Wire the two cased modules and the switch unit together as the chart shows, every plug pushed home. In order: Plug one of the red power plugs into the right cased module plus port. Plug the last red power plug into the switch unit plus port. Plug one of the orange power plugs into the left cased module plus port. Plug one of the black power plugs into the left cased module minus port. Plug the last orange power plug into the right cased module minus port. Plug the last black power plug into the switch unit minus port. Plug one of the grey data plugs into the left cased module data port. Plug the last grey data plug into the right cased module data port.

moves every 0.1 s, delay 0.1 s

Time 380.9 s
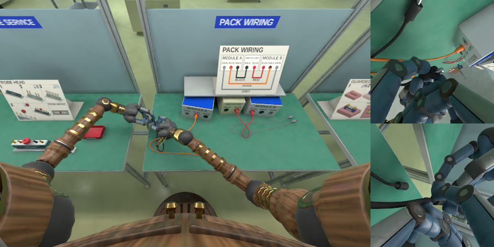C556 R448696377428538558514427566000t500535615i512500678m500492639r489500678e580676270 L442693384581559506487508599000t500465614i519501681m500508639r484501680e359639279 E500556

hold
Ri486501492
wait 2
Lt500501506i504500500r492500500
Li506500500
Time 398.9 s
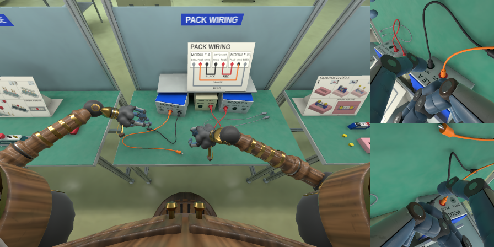C556 R506690345451580536434440544000t500535615i525500679m500492639r475500679e634646275 L445679369575564514452568444000t500465614i525500679m500508639r475500679e341619269 E500556

R464524483497485497500 L530505494494514493500e518514533
R469523485497487498500t500500506 L530505494493514493500e521515534
R475523488497489498500t500500507 L529505494493515493500e523515535
R483522492498492498500 L530506494493515493500e525514536
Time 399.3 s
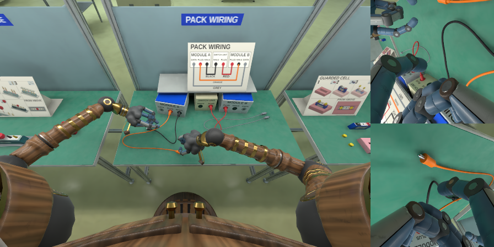C556 R493700339449583524424444533000t500535614i525500679m500492639r475500679e627648284 L456681366582557493448568448000t500465615i525500679m500508639r475500679e347623279 E500556

R490519495499495499500 L530505495493514493500t500501506e527513536
R496511496500497500500 L528504494495512494500e524510530
L524504494496508496500
Rt500499506 L514502496498504498500
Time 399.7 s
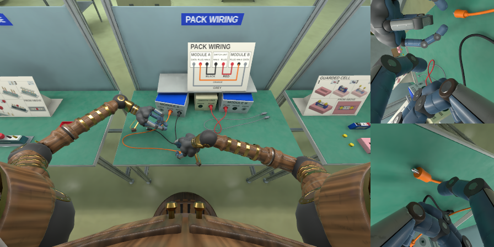C556 R489707337449584519421446528000t500535615i525500679m500492639r475500679e623649288 L468683363583547472445569452000t500465615i525500679m500508639r475500679e357628293 E500556

L505500498t500501507
hold
Lt500500507
R500502499t500500507
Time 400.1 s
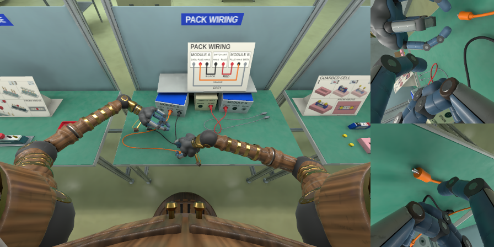C556 R489706337449584519421446528000t500534614i525500679m500492639r475500679e623649288 L471683363583546469445569453000t500465614i525500679m500508639r475500679e360630296 E500556

R500511498500503500500
R499520497500505500500 Lt500501506
R499524497500505500500
R500522498500504500500
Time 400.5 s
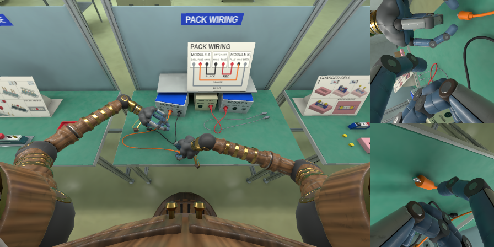C556 R488714336450584521423446533000t500535615i525500679m500492639r475500679e621653284 L471683363583546469445569453000t500465615i525500679m500508639r475500679e360630296 E500556

R501517499t500499506
R501513499 Lt500500507
R501507500
R501501499
